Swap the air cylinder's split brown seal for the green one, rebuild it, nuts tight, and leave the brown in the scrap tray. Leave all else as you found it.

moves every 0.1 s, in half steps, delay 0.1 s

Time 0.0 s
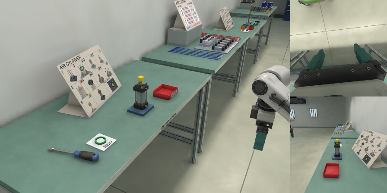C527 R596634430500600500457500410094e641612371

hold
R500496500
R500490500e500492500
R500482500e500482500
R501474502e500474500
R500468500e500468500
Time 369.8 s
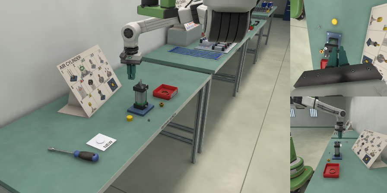C527 R479621542500600500400500503009e557538527

R521488518500432500500
R513528511500454500500
R507558505500476500500
R501560502
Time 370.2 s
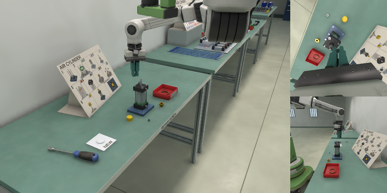C527 R482623545500600500405500470009e559538527

R500540500
R499518498
R500506500
hold
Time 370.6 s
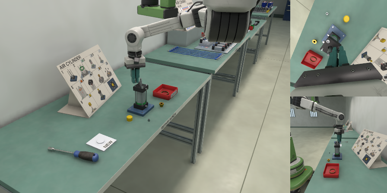C527 R482630545500600500405500468009e558543527

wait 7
R500510500
R502520499
R502522499
R500516500
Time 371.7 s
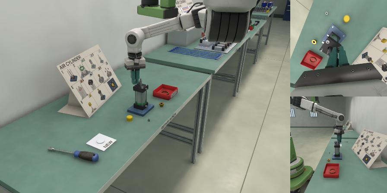C527 R482632545500600500405500468009e558545526

R499510498
hold
R502504499500498500500
hold
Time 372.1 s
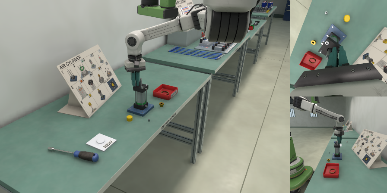C527 R482634545500600500405500468009e557546526

hold
R500504500500546500500
R500504500500592500500
R500504500500614500500e504510498
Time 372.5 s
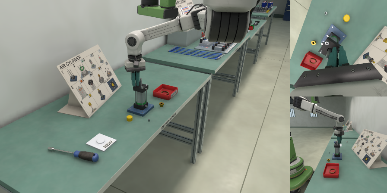C527 R482634545500600500402500478009e557546526

R500504500500614500500
R500504500500616500500
R500504500501616502500
R500504500501616502500
